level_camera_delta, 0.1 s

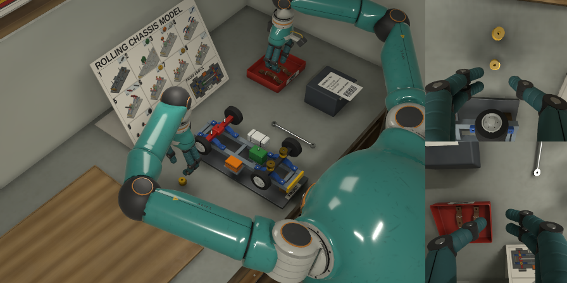R 186 1173 1381, 0 100 0, -62 0 -78, 27, tips 0 -23 145, 12 21 147, -12 22 147. L -100 1230 1036, 0 100 0, -78 0 62, 35, tips 0 27 145, 12 -25 147, -12 -25 147. Base. Camera 1315, -1 74 67, 100 1 0

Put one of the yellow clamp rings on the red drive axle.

R500500500500500500501t500501500i500500500m500500500 L497528497500500500499t500500500i500500500m500500500 B500500500
